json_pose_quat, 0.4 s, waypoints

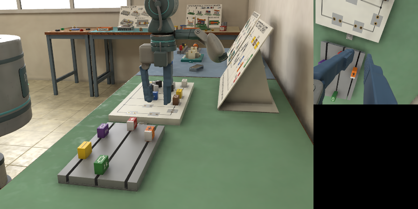R 524 -314 94, 1 0 -100, 84 -54 1, 32. Base. Camera 221 -1076 356, 33 89 -32, 94 -35 -2
{"arm": {"position": [0.524, -0.314, 0.094], "rotation": [0.001, 0.877, 0.481, 0.006], "gripper": 0.032}, "base": [0.000, 0.000, 0.000]}

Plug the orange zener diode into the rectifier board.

{"arm": {"position": [0.467, -0.386, 0.084], "rotation": [0.001, 0.877, 0.481, 0.000]}}
